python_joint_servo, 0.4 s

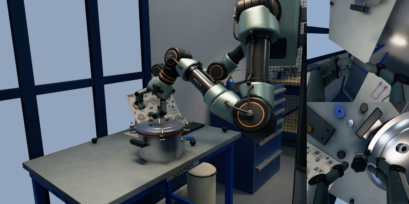R joints 41 -4 56 -3 -97 -116, 621 -197 193, 0 0 -100, -47 88 0, 41, tips 0 -29 146, 12 29 147, -12 29 147. L joints -12 28 141 19 -90 22, 438 282 319, 58 0 -81, -81 0 -58, 25, tips 0 22 130, 12 -20 131, -12 -20 130. Torso joints 943. Base. Camera -56 1112 556, 47 -86 -20, -88 -48 -4
right.servo_j([0.715, -0.077, 0.972, -0.057, -1.688, -2.016])
right.gripper.move(0.041)
right.move_thumb(0.000, -0.029, 0.146)
right.move_index(0.012, 0.029, 0.147)
right.move_middle(-0.012, 0.029, 0.147)
left.servo_j([-0.206, 0.493, 2.465, 0.328, -1.572, 0.376])
left.gripper.move(0.025)
left.move_thumb(0.000, 0.022, 0.130)
left.move_index(0.012, -0.020, 0.131)
left.move_middle(-0.012, -0.020, 0.130)
torso.move(0.943)
base.move(0.000, 0.000, 0.000)

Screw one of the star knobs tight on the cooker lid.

right.servo_j([0.715, -0.078, 0.972, -0.059, -1.690, -2.010])
right.gripper.move(0.031)
right.move_thumb(0.000, -0.024, 0.146)
right.move_index(0.012, 0.023, 0.147)
right.move_middle(-0.012, 0.024, 0.147)
left.move_index(0.012, -0.021, 0.130)
